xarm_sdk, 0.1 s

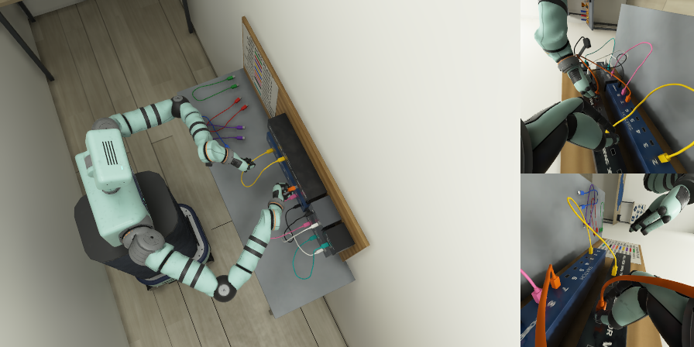R 626 -227 1089, 80 1 -60, 7 99 11, 4, tips 12 28 105, 14 50 106, 6 38 52. L 529 -61 1112, 66 26 -70, -36 93 0, 0, tips 13 -32 105, 14 -47 106, 5 -37 62. Base. Camera 287 -608 2576, 16 31 -94, 91 -42 2
right.set_servo_cartesian([626.4, -226.6, 1088.9, 169.9, 52.7, 168.1])
right.set_gripper_position(38)
right.move_thumb(11.7, 27.6, 104.6)
right.move_index(13.6, 49.8, 105.6)
right.move_middle(5.6, 37.9, 52.4)
left.set_servo_cartesian([529.2, -60.9, 1111.6, 179.7, 45.2, -159.3])
left.set_gripper_position(0)
left.move_thumb(12.5, -31.9, 104.9)
left.move_index(13.8, -46.7, 105.6)
left.move_middle(5.1, -36.6, 62.1)
base.move(0.0, 0.0, 0.0)

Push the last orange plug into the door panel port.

right.set_servo_cartesian([631.9, -226.8, 1089.0, 169.8, 52.5, 168.0])
right.set_gripper_position(0)
right.move_thumb(13.7, 39.6, 100.6)
right.move_index(14.7, 37.8, 101.7)
right.move_middle(5.6, 38.0, 52.3)
left.set_servo_cartesian([529.7, -60.9, 1111.4, 179.7, 45.2, -159.3])
left.move_thumb(12.7, -31.9, 104.9)
left.move_middle(5.3, -36.6, 62.5)
base.move(0.1, 0.0, 0.0)
